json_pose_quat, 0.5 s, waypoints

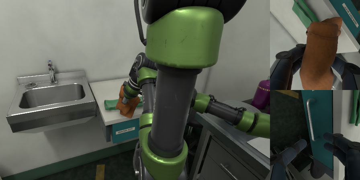R 415 -31 814, 71 0 -70, 70 -3 71, 34, tips 0 -26 146, 12 25 147, -12 25 147. L 499 135 959, 73 -16 -66, -39 70 -60, 12, tips 0 19 146, 12 -9 148, -12 -11 148. Base. Camera -132 389 1337, 81 -37 -46, -39 -92 4
{"right": {"position": [0.415, -0.031, 0.814], "rotation": [0.269, 0.663, 0.642, 0.277], "gripper": 0.034, "thumb": [0.000, -0.026, 0.146], "index": [0.012, 0.025, 0.147], "middle": [-0.012, 0.025, 0.147]}, "left": {"position": [0.499, 0.135, 0.959], "rotation": [0.343, -0.318, 0.855, -0.224], "gripper": 0.012, "thumb": [0.000, 0.019, 0.146], "index": [0.012, -0.009, 0.148], "middle": [-0.012, -0.011, 0.148]}, "base": [0.000, 0.000, 0.000]}

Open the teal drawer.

{"right": {"position": [0.484, -0.017, 0.724], "rotation": [0.272, 0.650, 0.654, 0.274], "index": [0.012, 0.024, 0.147]}, "left": {"rotation": [0.343, -0.319, 0.854, -0.225], "gripper": 0.001, "thumb": [0.000, 0.005, 0.141], "index": [0.012, 0.002, 0.142], "middle": [-0.012, 0.001, 0.143]}}
